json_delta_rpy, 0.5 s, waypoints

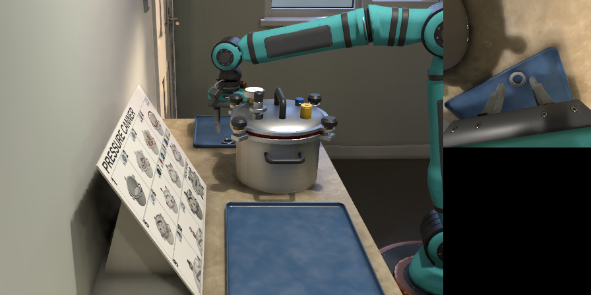R 675 -216 909, 0 0 -100, 94 -33 0, 52. Camera 820 1115 1439, -9 -91 -40, -100 9 0

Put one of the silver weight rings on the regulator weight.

{"arm": {"position": {"x": 0.6, "y": -1.9, "z": -29.1}}}
